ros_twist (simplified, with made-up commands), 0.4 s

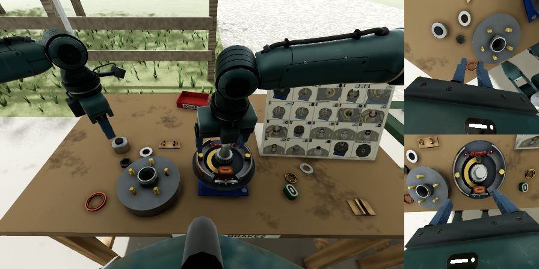R 410 -44 1011, 19 3 -98, 15 -99 0, 92. L 463 252 1011, 1 -1 -100, -77 -63 0, 25. Base. Head 0 44. Camera 111 0 1337, 72 0 -70, 0 -100 0

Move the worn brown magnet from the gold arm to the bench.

right_twist: {linear: {x: 0.000, y: -0.049, z: 0.006}, angular: {x: 0.00, y: -0.03, z: -0.32}}
right_gripper: {position: 0.092}
left_twist: {linear: {x: 0.002, y: 0.003, z: 0.007}, angular: {x: 0.02, y: 0.03, z: 0.08}}
left_gripper: {position: 0.025}
cmd_vel: {linear: {x: 0.000, y: 0.000}, angular: {z: 0.000}}
head: {pan: 0.00, tilt: 0.00}
